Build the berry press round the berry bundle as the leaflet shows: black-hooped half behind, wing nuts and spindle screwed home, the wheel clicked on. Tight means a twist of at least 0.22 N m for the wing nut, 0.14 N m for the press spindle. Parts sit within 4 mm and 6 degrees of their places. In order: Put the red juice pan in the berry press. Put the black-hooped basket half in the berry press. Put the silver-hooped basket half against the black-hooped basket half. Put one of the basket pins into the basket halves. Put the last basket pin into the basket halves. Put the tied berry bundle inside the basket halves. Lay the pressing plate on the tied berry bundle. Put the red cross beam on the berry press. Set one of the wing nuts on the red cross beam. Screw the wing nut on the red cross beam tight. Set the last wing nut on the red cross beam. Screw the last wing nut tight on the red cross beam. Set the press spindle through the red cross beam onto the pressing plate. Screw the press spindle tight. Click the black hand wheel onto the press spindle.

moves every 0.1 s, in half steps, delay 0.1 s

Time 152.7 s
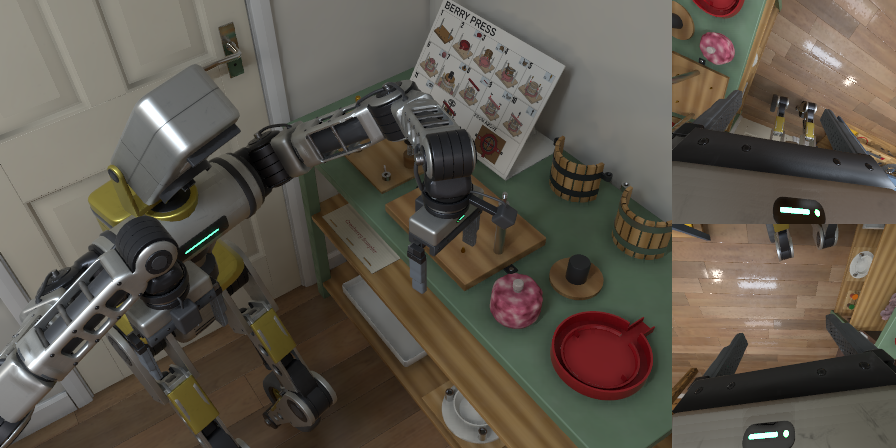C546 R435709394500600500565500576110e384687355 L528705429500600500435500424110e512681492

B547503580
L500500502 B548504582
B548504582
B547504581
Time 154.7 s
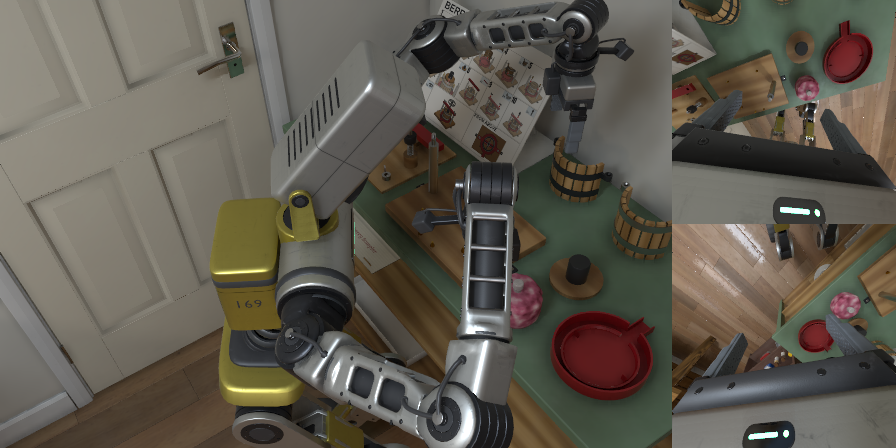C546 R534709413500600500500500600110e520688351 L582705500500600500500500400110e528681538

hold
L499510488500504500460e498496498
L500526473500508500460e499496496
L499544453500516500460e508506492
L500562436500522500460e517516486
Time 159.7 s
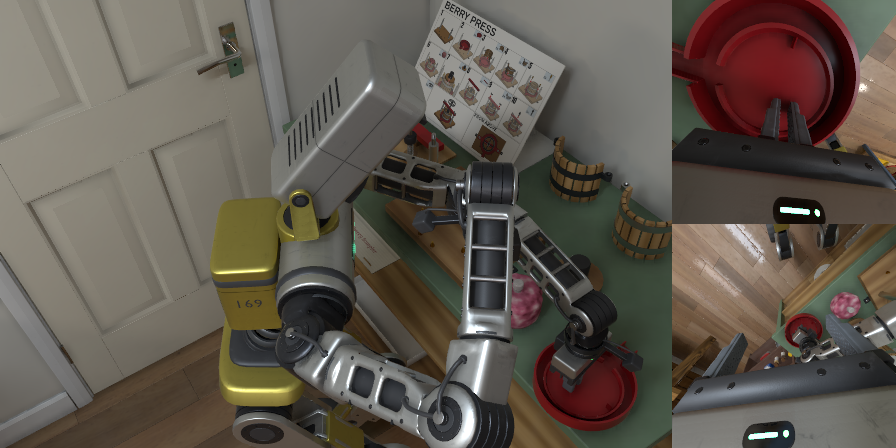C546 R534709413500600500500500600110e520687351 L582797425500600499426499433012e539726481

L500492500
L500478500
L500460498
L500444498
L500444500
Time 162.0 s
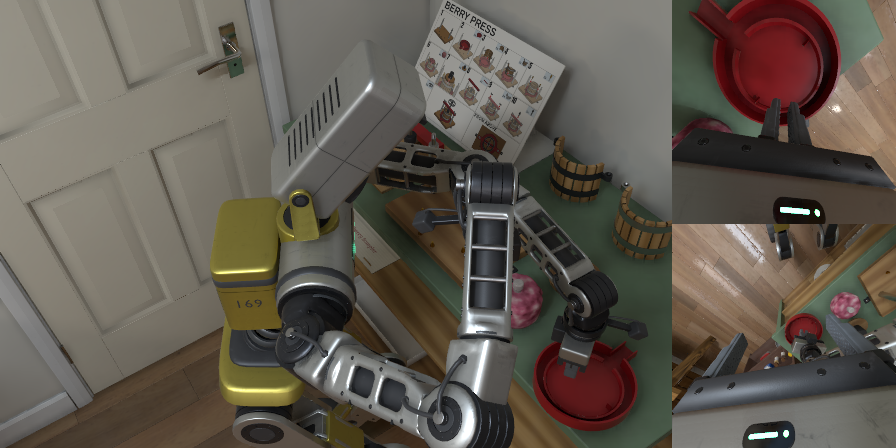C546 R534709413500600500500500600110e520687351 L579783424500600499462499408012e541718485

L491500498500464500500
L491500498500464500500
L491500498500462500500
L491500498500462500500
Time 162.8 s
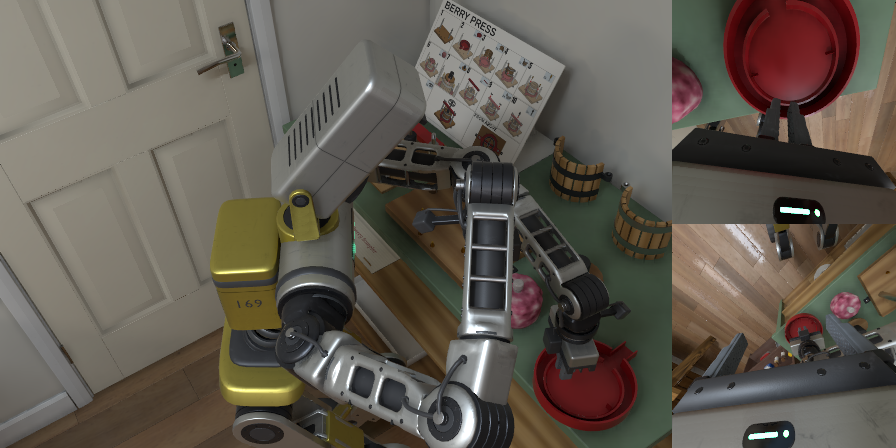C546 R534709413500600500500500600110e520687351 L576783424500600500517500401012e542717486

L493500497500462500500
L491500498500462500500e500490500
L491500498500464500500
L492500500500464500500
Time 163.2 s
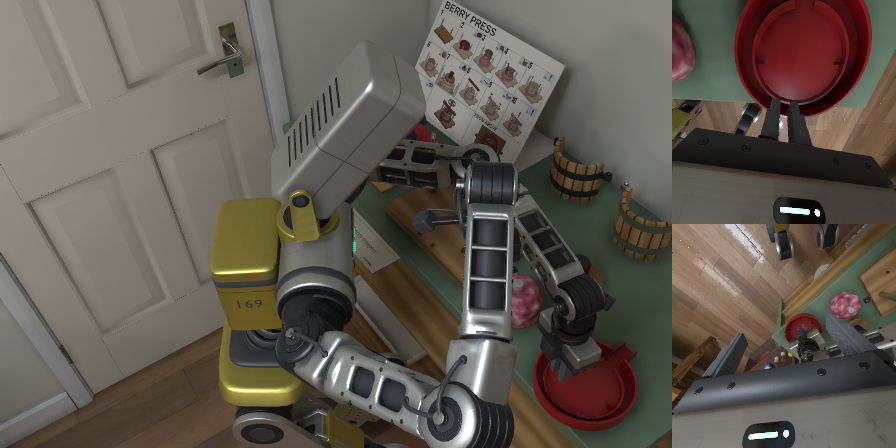C546 R534709413500600500500500600110e520688351 L574783423500600500544500410012e542715486

L491500498500462500500
L491500498500462500500
L491500498500464500500
L492500500500462500500
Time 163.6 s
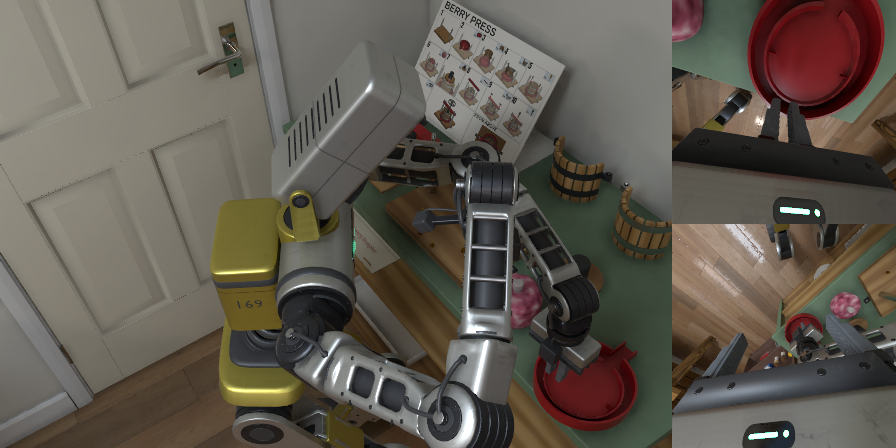C546 R534709413500600500500500600110e520688351 L572783423500600500567500426012e542714487

L492500500500462500500
L491500498500462500500
L491500498500464500500
L491500498500464500500
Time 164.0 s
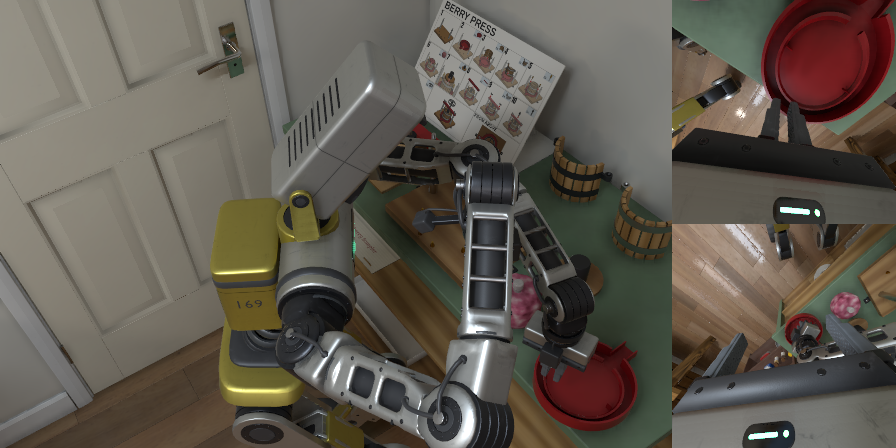C546 R534709413500600500500500600110e520688351 L570783422500600500585500447012e542713487

L491500498500462500500
L491500498500462500500
L491500498500462500500
L491500498500464500500
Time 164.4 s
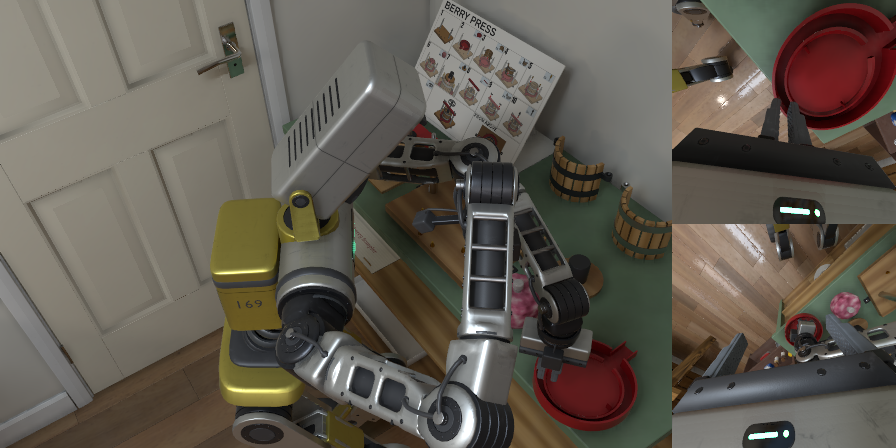C546 R534709413500600500500500600110e520688351 L568783422500600500596500474012e542712487

L491500498500464500500
L491500498500462500500
L493500497500462500500
L493500497500468500500
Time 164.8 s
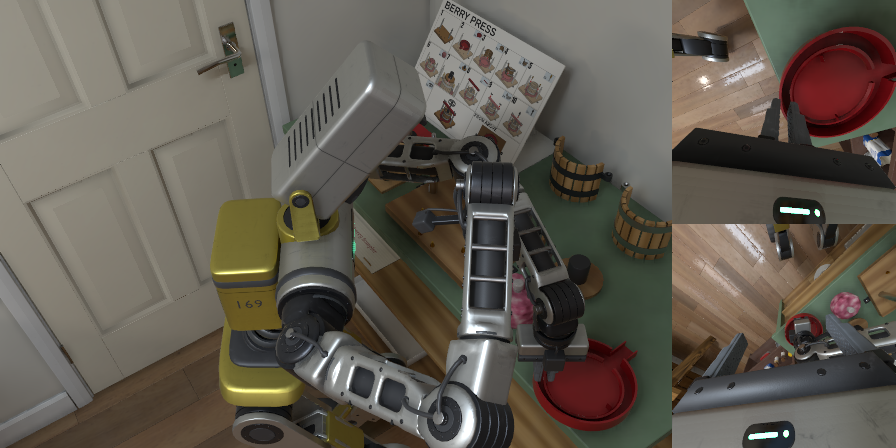C546 R534709413500600500500500600110e520688351 L567783422500600500600500501012e542711487

L494500499500474500500
L496500499500482500500
L498500500500488500500
hold
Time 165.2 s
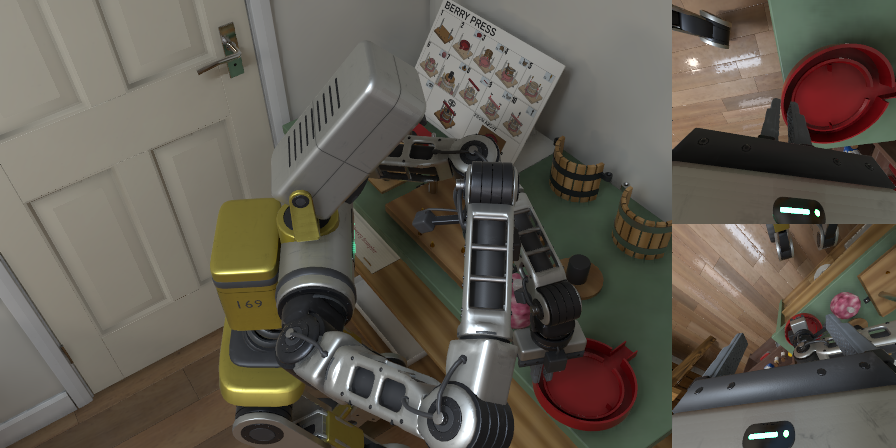C546 R534709413500600500500500600110e520688351 L565783421500600500599500516012e542711487

hold
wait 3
L500510500
L500522500
L502538500
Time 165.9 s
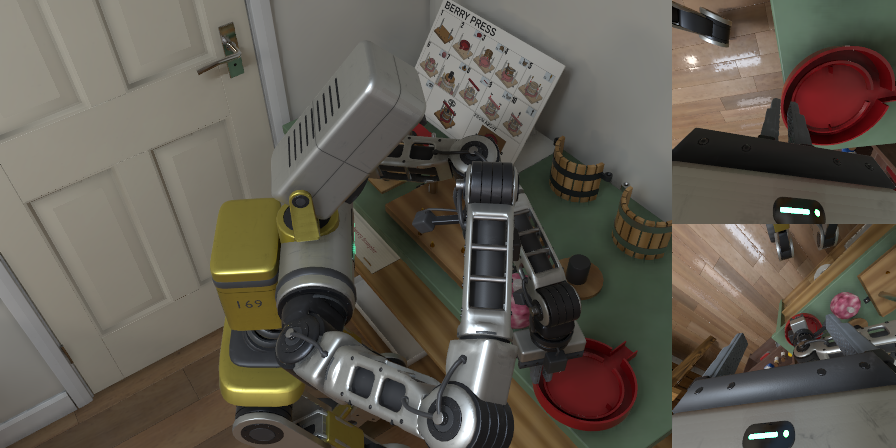C546 R534709413500600500500500600110e520688351 L565785422500600500599500517012e542712487

L502546500
L500544500
L500536498
L500526498
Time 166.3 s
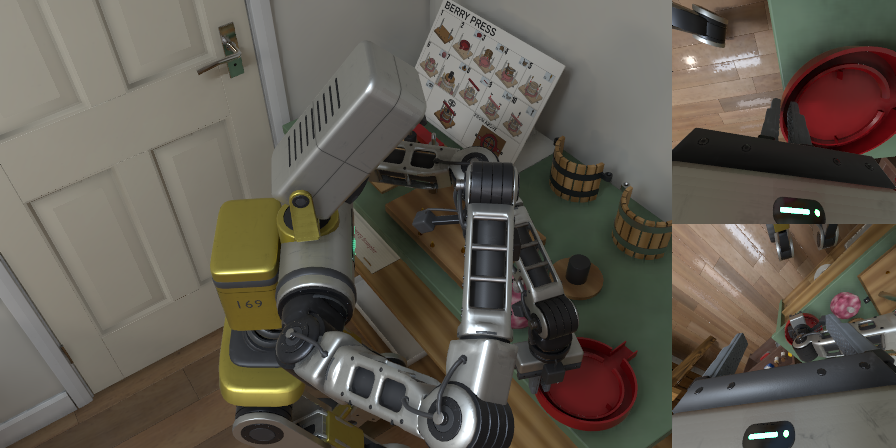C546 R534709413500600500500500600110e520688351 L566794421500600500599500517012e541718486

L498520500
hold
hold
hold
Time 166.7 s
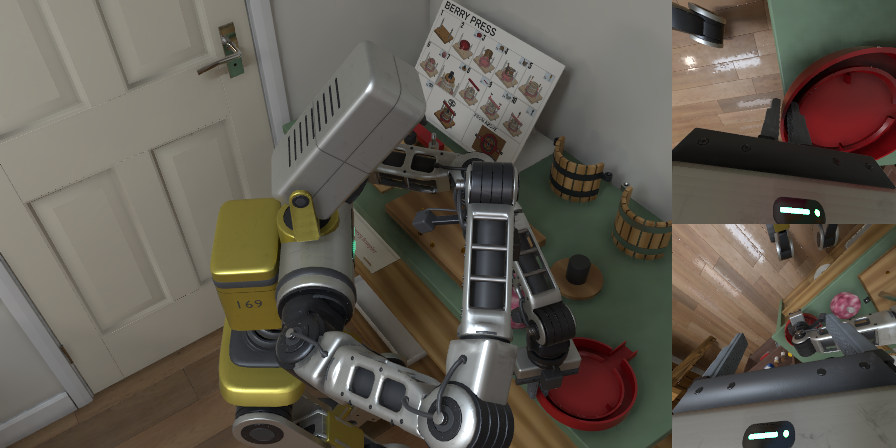C546 R534709413500600500500500600110e520688351 L566797421500600500599500517012e541719485

L500500500500500502488
hold
hold
hold
hold
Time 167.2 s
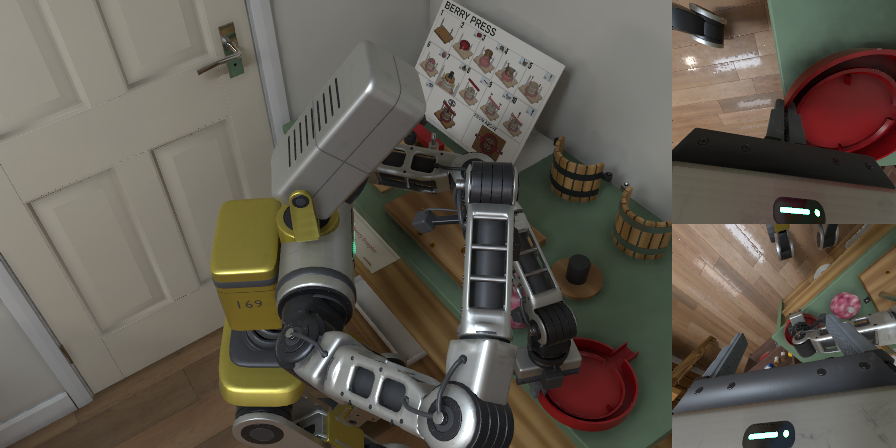C546 R534709413500600500500500600110e520688351 L566797421500600500599500517003e541719485

hold
L500486498
L500470498
L502452500500500498500e501464504
L500442502
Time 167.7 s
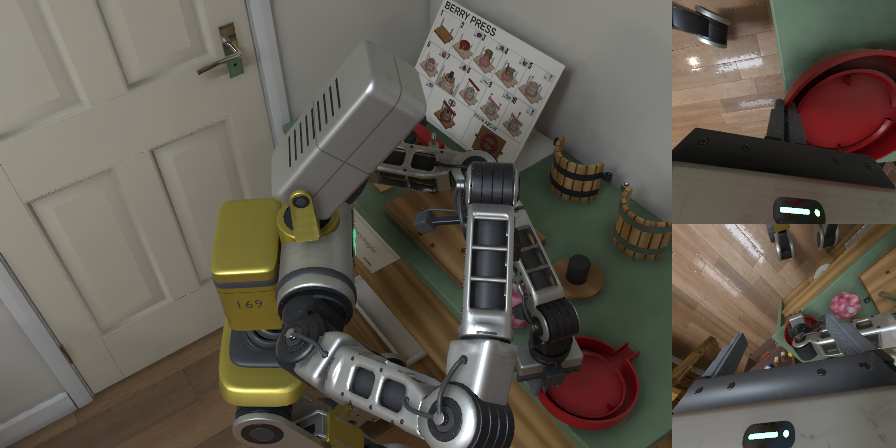C546 R534709413500600500500500600110e520688351 L565791421499600500599501517003e541716486

L500450500
L502468498
hold
L502494500
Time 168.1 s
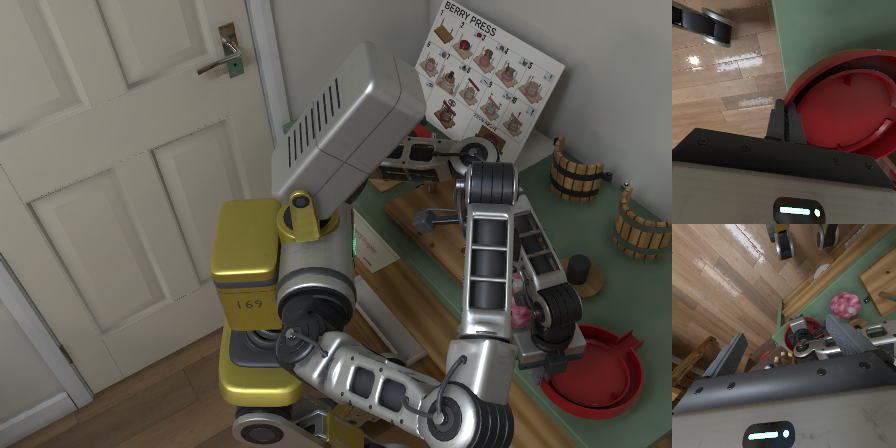C546 R534709413500600500500500600110e520688351 L565784421499600500599501517003e541711486

hold
hold
L502488508499494496500
L502474518499488496500
L501456531502478498500
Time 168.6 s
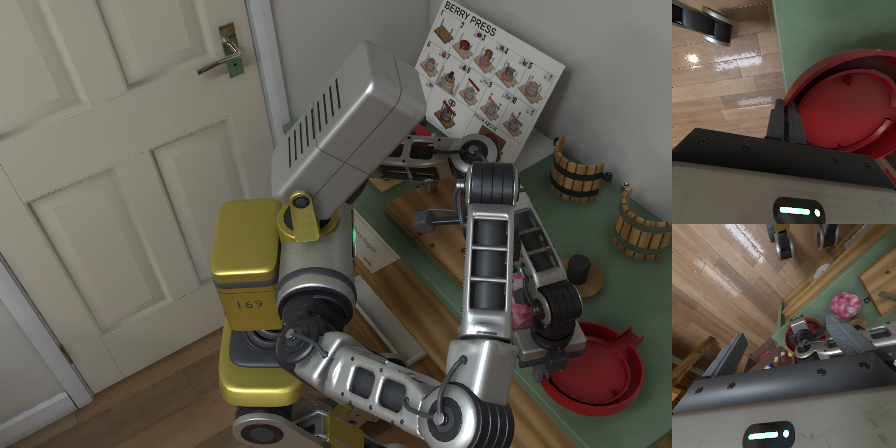C546 R534709413500600500500500600110e520688351 L566782423500600499598500521003e542709489

L499440541502468500500
L500432545500464498500
L501430547500464498500
L501428547502462500500
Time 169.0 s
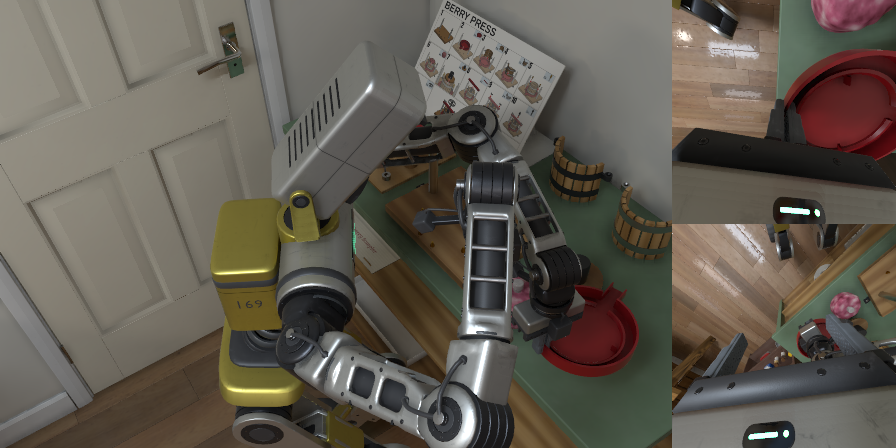C546 R534709413500600500500500600110e520688351 L566768432500600499589500545003e542699499

L501426549502462500500
L501426549502462498500
L499428549502464498500
L499428548502464500500
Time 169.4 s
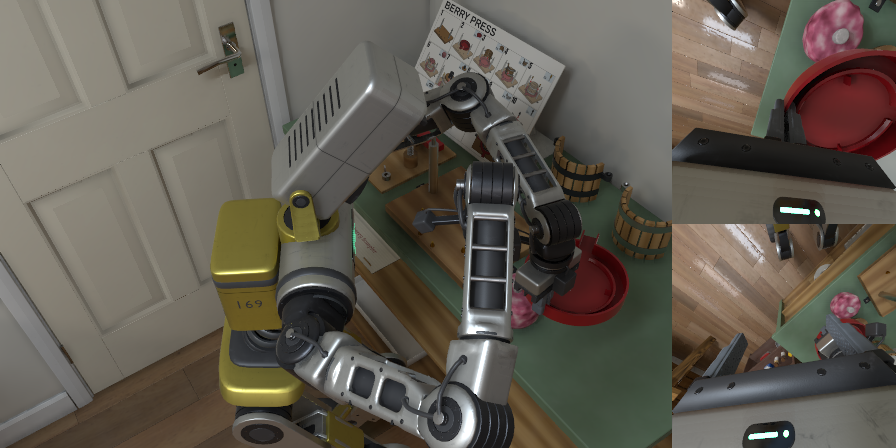C546 R534709413500600500500500600110e520688351 L566753443500600499573500569003e539690510

L499428549502462500500
L501434549502462498500
L501442547502464498500
L499454548502464500500e479470534
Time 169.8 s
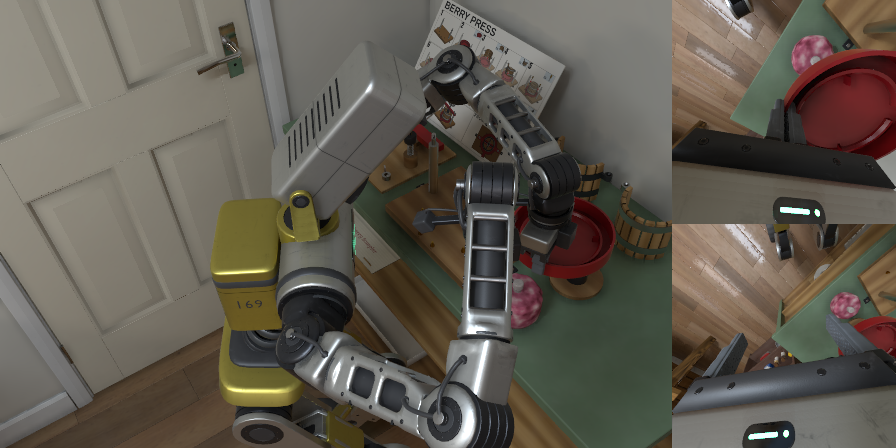C546 R534709413500600500500500600110e520688351 L566739453501600499550500587003e535682519

L501468547502462500500e479474535
L501484549502462500500e481482535
L501494551502464500500e484490537
L501498549502464500500e482492537
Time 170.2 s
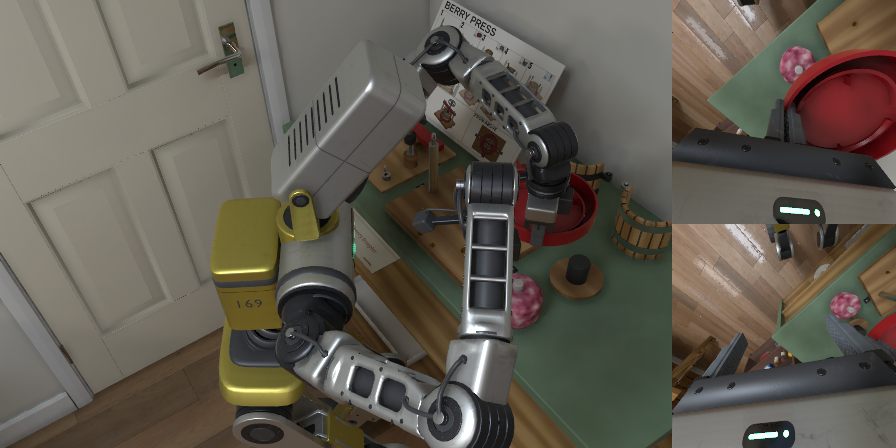C546 R534709413500600500500500600110e520688351 L566735463501600499524500597003e531678527

L501498549502462500500e483494535
L501498547502462500500e483494533
L501498547502464500500e480492531
L501498547502464500500e480494531
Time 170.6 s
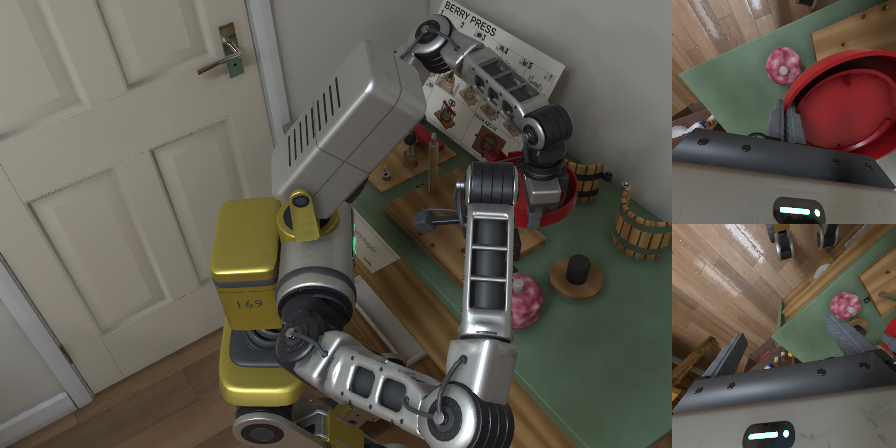C546 R534709413500600500500500600110e520688351 L566735474501600499495501600003e527677535

L499498549502462500500e480496531
L499498549502462500500e480496529
L501498549502462502500e482496527
L501498549502464502500e481496525
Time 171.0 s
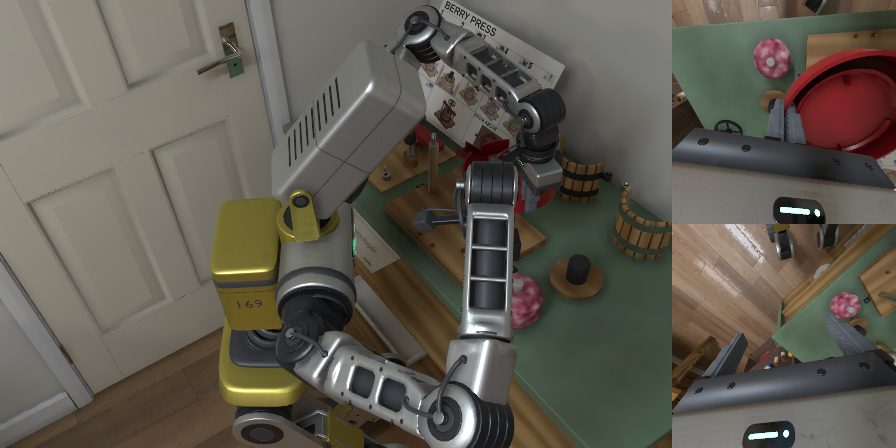C546 R534709413500600500500500600110e520688351 L566735484501600499467501594003e523677543

L499498549502464502500
L499498549502462500500
L499498549502462500500
L499498548502464502500
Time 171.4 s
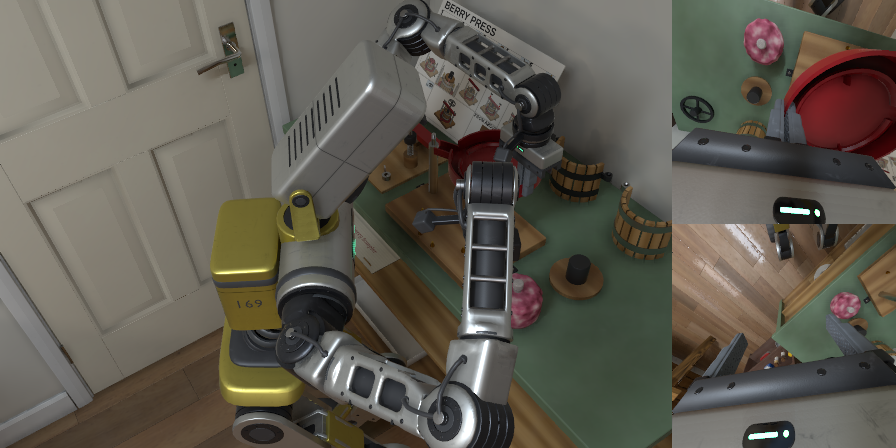C546 R534709413500600500500500600110e520688351 L566735495502600499442502581003e518677550

L499498548502464502500
L499498548500462502500
L499498549500462502500
L501498549502462502500
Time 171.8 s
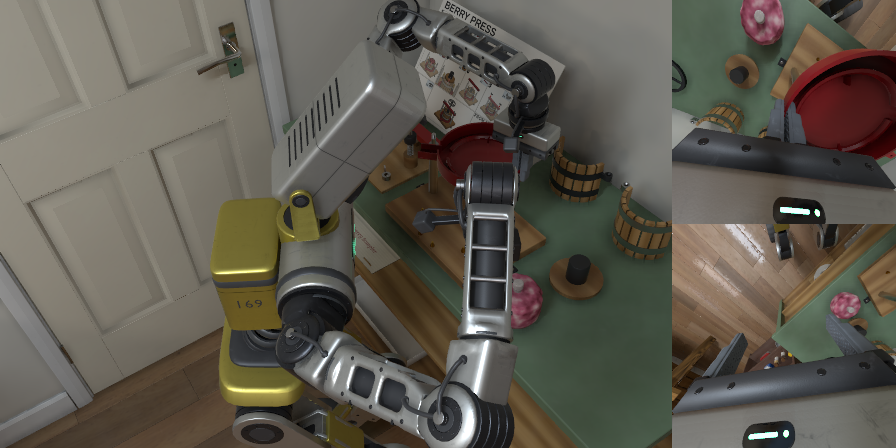C546 R534709413500600500500500600110e520688351 L566735505501600499421502562003e513678555

L501498549503464503500
L501496547503464503500e487516524
L499498549502462502500
L499500549500462502500
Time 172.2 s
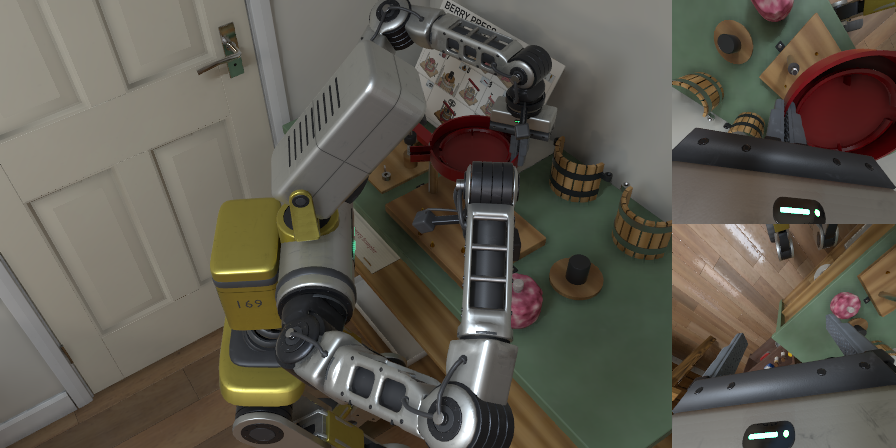C546 R534709413500600500500500600110e520688351 L566735516501600500407501537003e509681561

L499498548500462502500e485516522
L501498547501462504500e487524524
L501502547503462503500e486520520
L498510546502464502500e484514518
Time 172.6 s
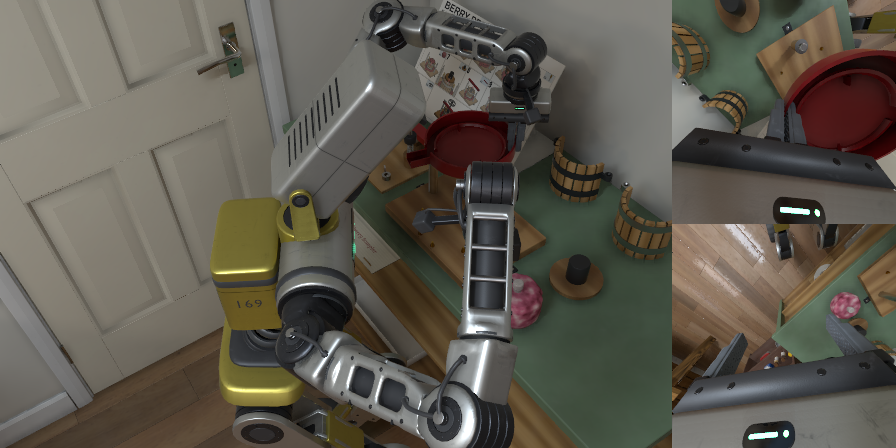C546 R534709413500600500500500600110e520688351 L567735526500600500400500509003e506685565

L498522544500466502500
L499556533498474502500e493536522
L501588520500482502500
L501606506e508550517
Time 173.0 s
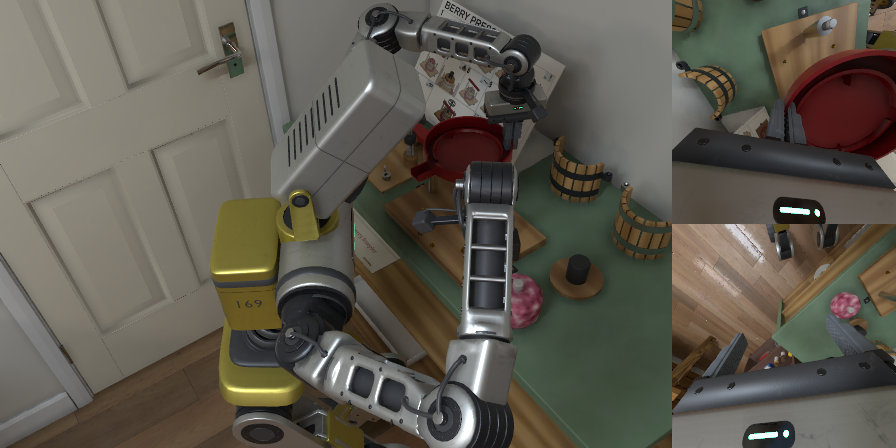C546 R534709413500600500500500600110e520688351 L567747534501600500401501488003e504692570

L500600500e511548512
L498562498
hold
hold
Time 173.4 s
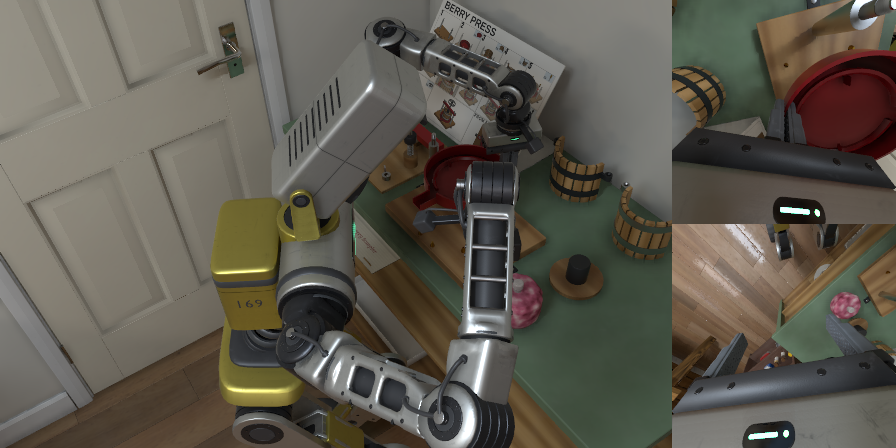C546 R534709413500600500500500600110e520688351 L567762534501600501401501488003e506699572

L500496500498498502500
hold
L500506500
L498546500
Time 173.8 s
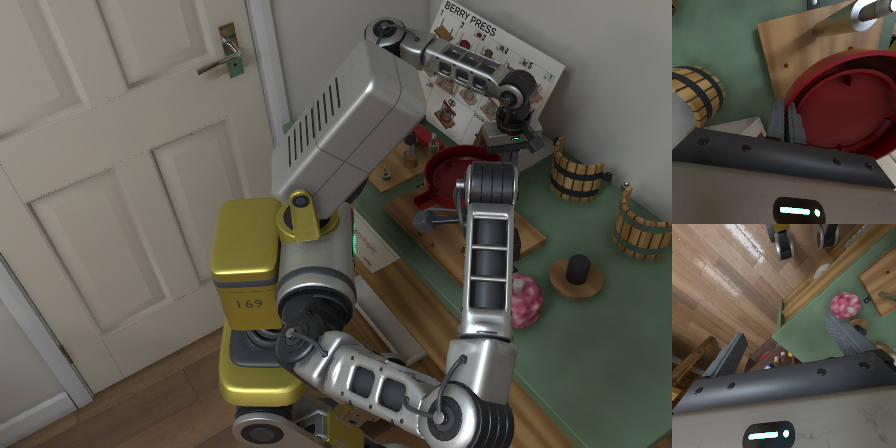C546 R534709413500600500500500600110e520688351 L567762534500600500401500487003e506699572

L498586500
L500594500
L500578500e513538501
L500552498e510528500
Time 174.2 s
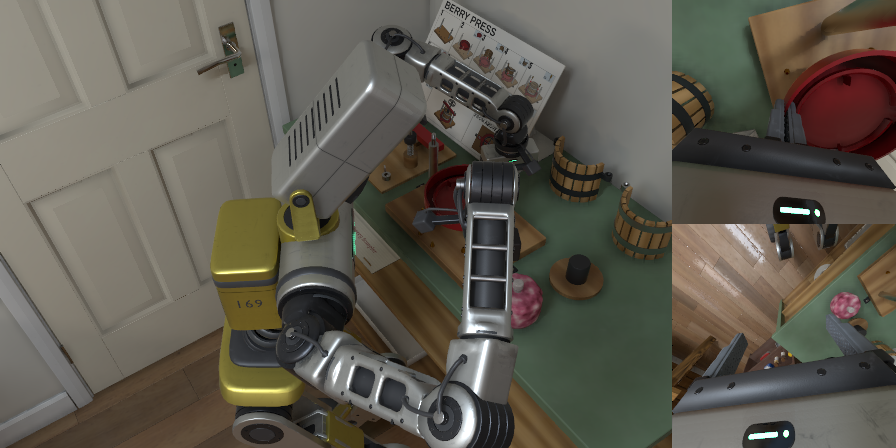C546 R534709413500600500500500600110e520688351 L567780534500600500401500487003e508706572

L498532500e506512499
L500512500
L500504500
hold
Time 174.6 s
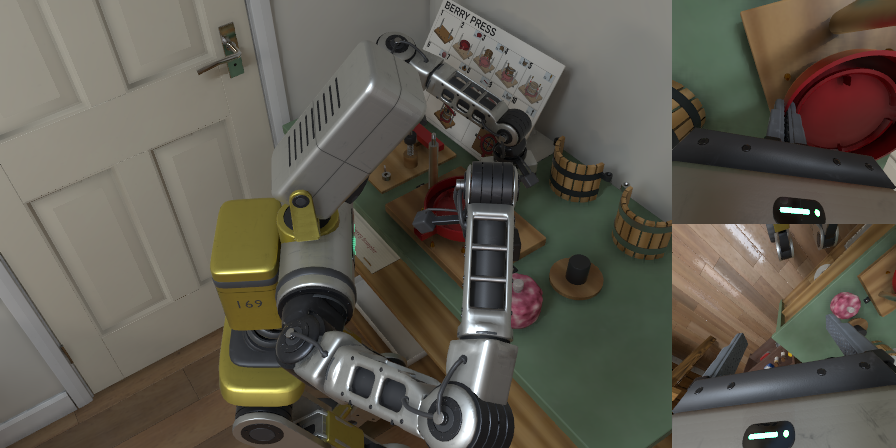C546 R534709413500600500500500600110e520688351 L567785534500600500401500487003e509708572

L498498498
hold
hold
hold
L498506500498498502500
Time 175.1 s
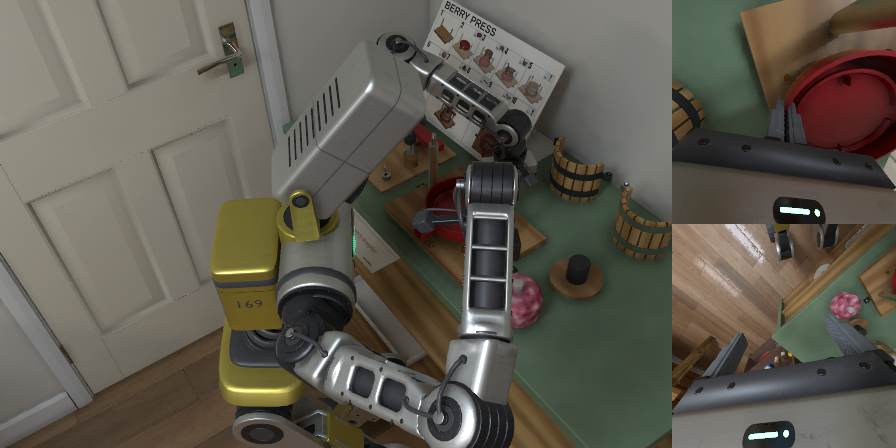C546 R534709413500600500500500600110e520688351 L567785534500600500401500487003e509708572

L498514502
L498518502
L498518500
L498516500
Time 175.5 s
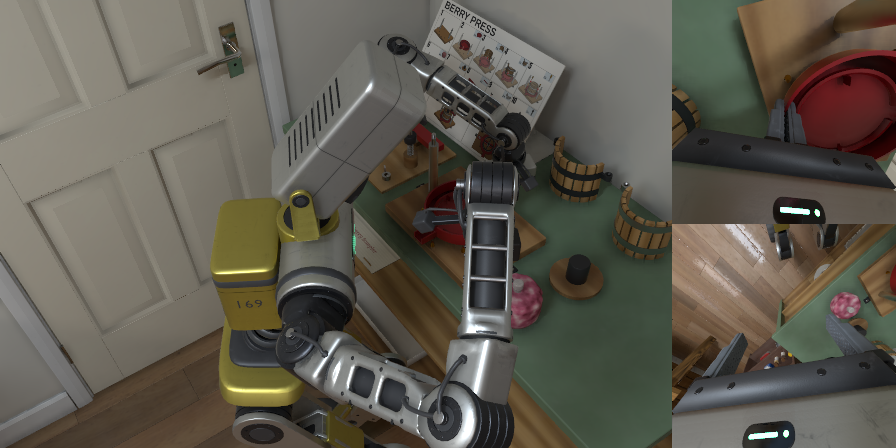C546 R534709413500600500500500600110e520688351 L567789534500600499401500486003e510709572

L498512500
L500506500
hold
hold
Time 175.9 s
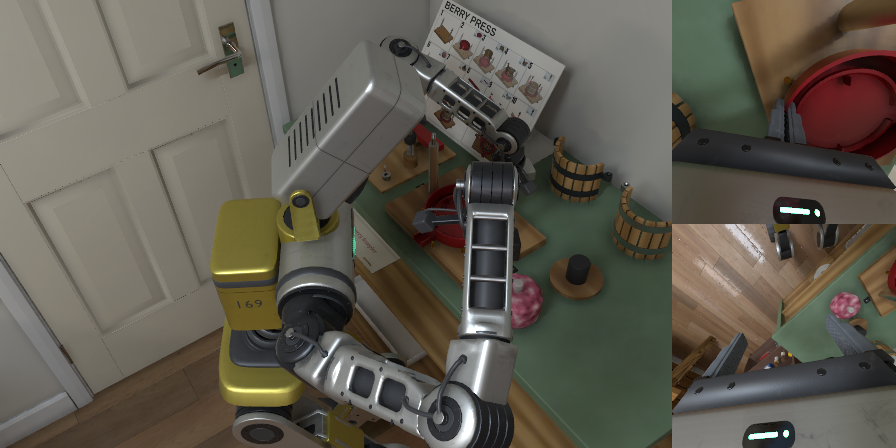C546 R534709413500600500500500600110e520688351 L567791534500600500401500486003e510710571

hold
L498502500500498500515
L498502500500498500509
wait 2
L500500500
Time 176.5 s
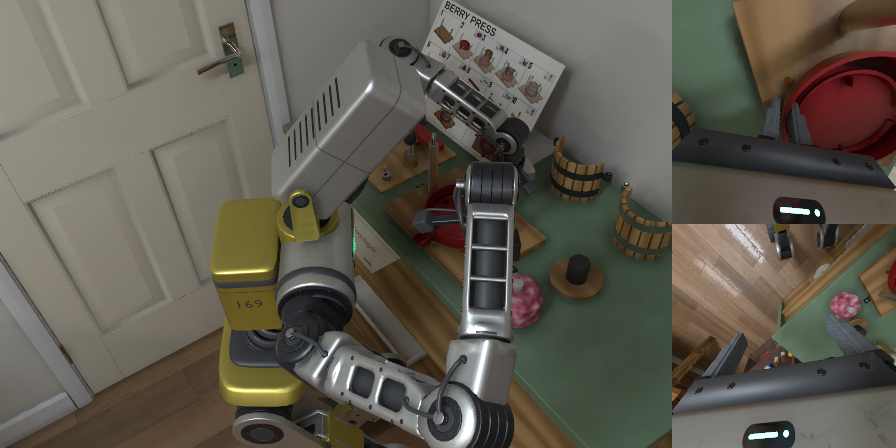C546 R534709413500600500500500600110e520688351 L567791534500600500401500485012e510710571

hold
hold
L500484498
L502466500500500500516
L514442507500496500500
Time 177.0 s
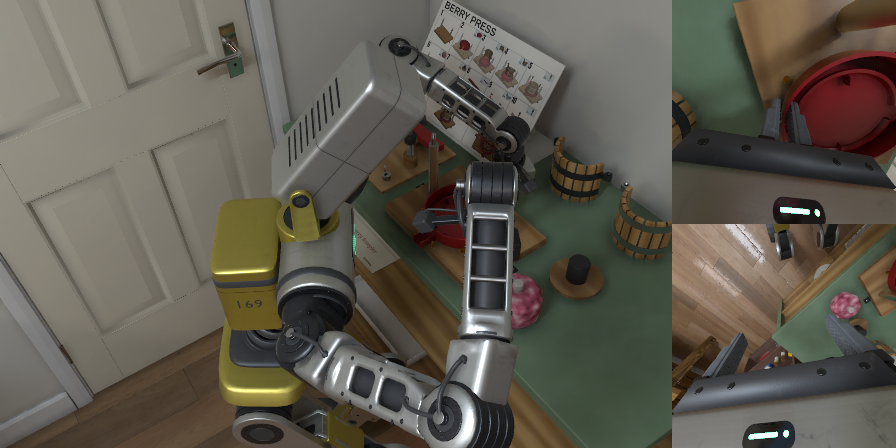C546 R534709413500600500500500600110e520688351 L567787534500600500401500485024e510709572

L528430516500490500500
L552434529500484500500
L572446537500478500500
L583454540500474500500e543482465
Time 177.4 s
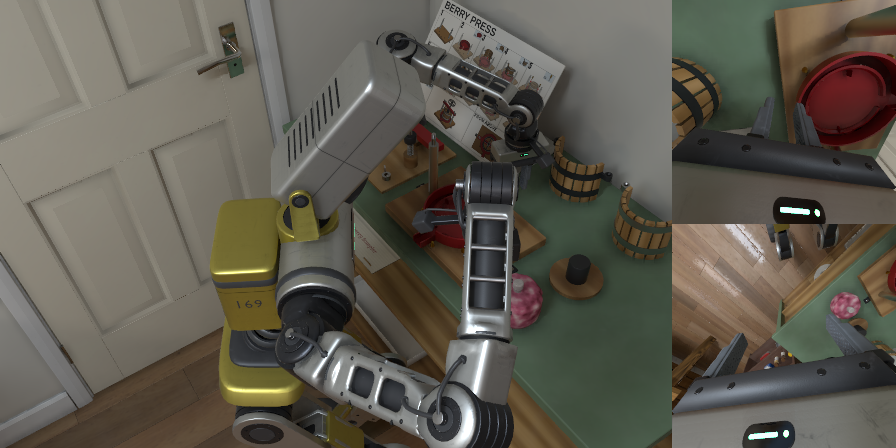C546 R534709413500600500500500600110e520688351 L577774540500600499403500474028e512705569

L584454542500474500500e550482458
L582454543502474500500
L579458541502474500500
L572470539502476500500
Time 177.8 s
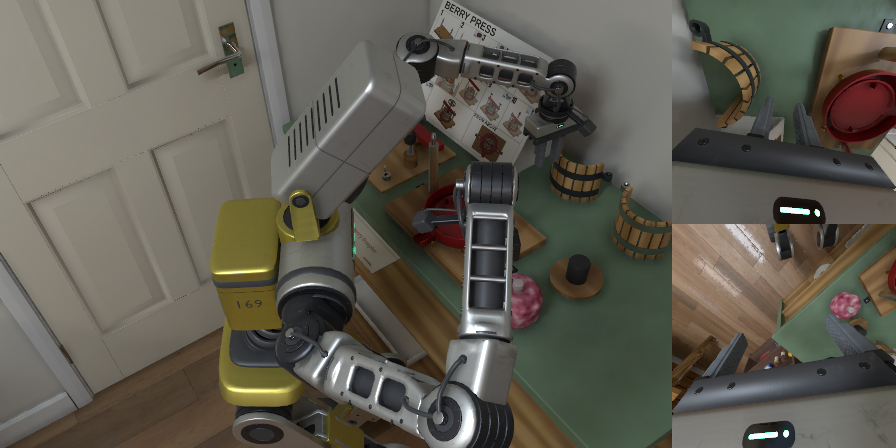C546 R534709413500600500500500600110e520688351 L595764549499600500410499456028e524703559

L563484533502480498500
L539502520502488498500
L516514509502494500500
L505512505
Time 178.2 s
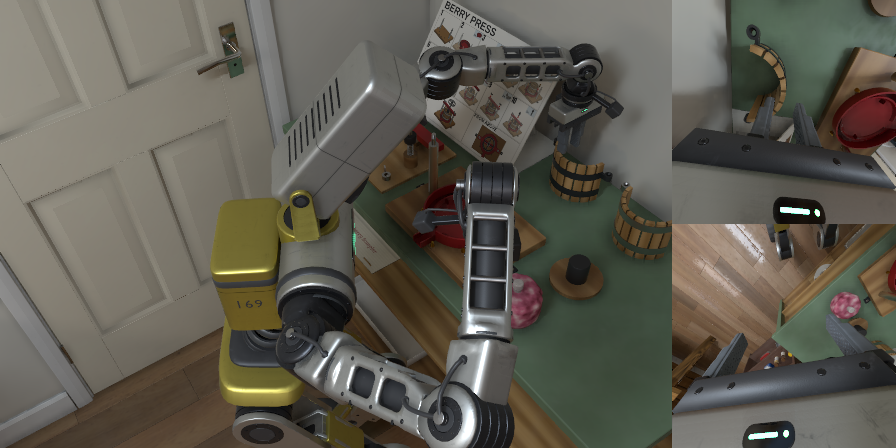C546 R534709413500600500500500600110e520688351 L604763553500600500415500447028e532706550

L503506503
hold
hold
hold
L498510500
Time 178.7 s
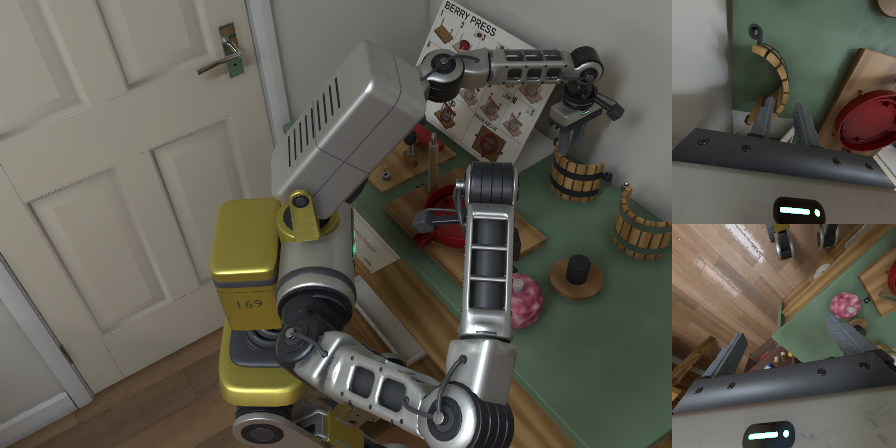C546 R534709413500600500500500600110e520688351 L604764553500600500415500447028e532706549

L496524501
L496540501
L497550503
L498548500
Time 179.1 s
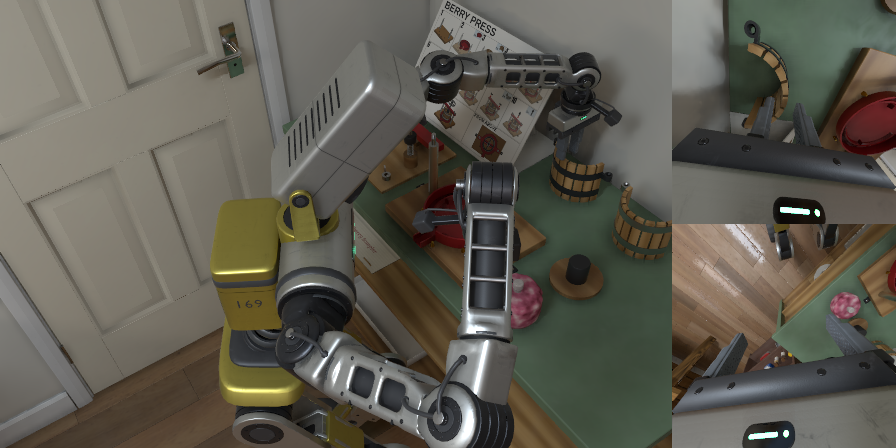C546 R534709413500600500500500600110e520688351 L603770553500600500415500447028e531709551

L500540500
L500530500
L500520500
L500510500
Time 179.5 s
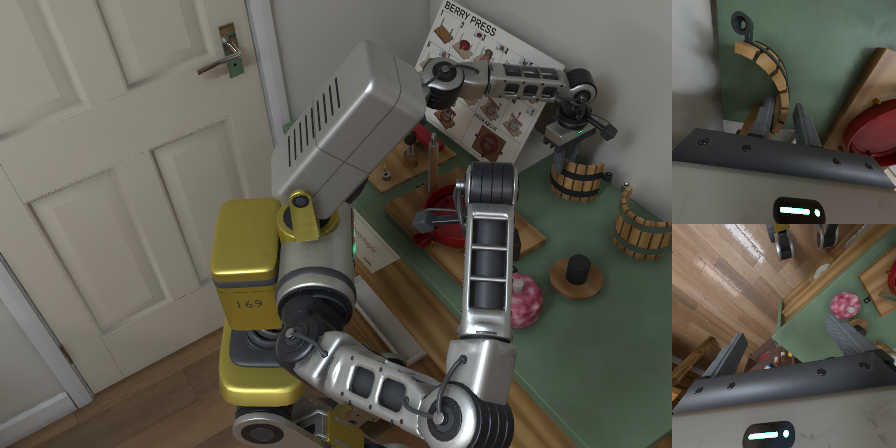C546 R534709413500600500500500600110e520688351 L603778553500600500415500447028e532713551

hold
hold
L500500500498500500472
hold
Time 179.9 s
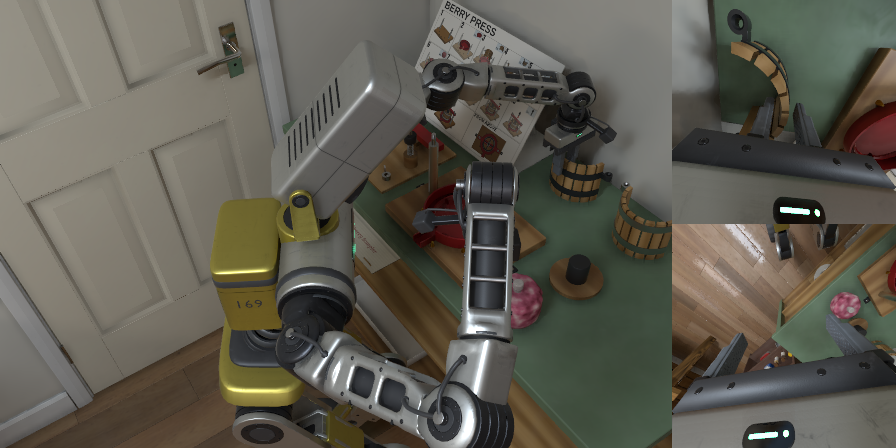C546 R534709413500600500500500600110e520688351 L603779553500600500415500447022e532713551

hold
hold
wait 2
L500486500
L500470500
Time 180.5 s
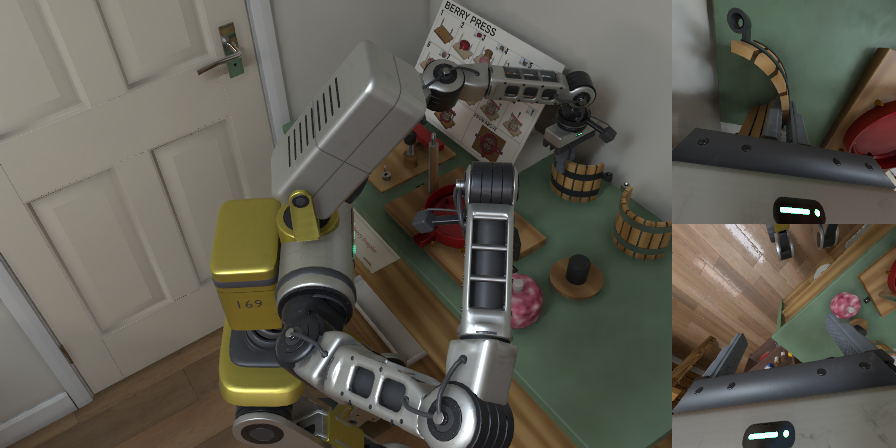C546 R534709413500600500500500600110e520688351 L603779553499600499415499447008e532713551

L500452500
L500444500
L500454500
L500470500
